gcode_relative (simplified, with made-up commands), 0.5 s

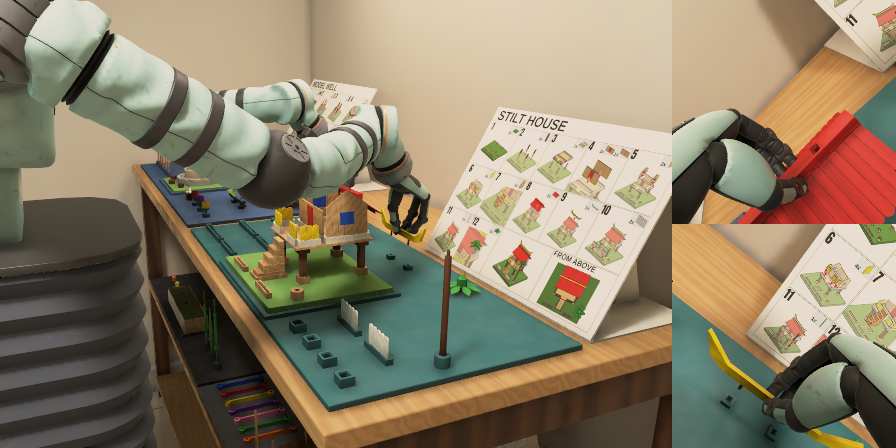R 611 4 74, -10 20 -98, 100 -1 -10, 0, tips 13 32 104, 17 45 105, 3 45 105. L 599 225 101, 4 1 -100, -100 -6 -4, 8, tips 13 -29 104, 18 -50 105, 3 -49 105. Base. Camera 77 -902 388, 40 87 -28, 91 -41 0

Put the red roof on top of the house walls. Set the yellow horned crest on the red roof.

T1 G91 G1 X-2.2 Y-33.7 Z46.4 A0.1 B-1.6 C0.0 S0.4
T2 G91 G1 X-24.0 Y-17.4 Z53.4 A0.0 B0.0 C0.0 S0.0
